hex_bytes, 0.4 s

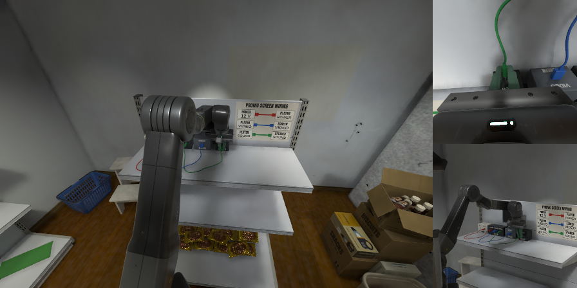R 30 476 727, 3 97 26, -100 0 9, 10. Base. Camera 524, 0 53 85, 100 0 0

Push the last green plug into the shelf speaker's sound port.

78680581A800800800FFF800800800
